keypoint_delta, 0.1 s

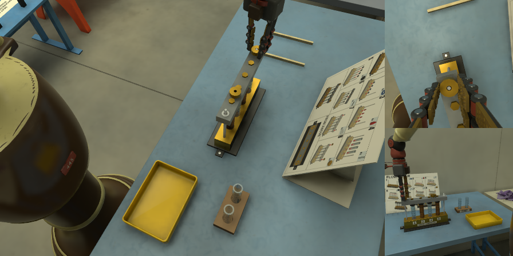R 146 638 654, 0 100 0, 79 0 -62, 29. Camera 1668, -6 86 52, 100 7 0

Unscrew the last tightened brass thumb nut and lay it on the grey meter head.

R501500500497500480501500526
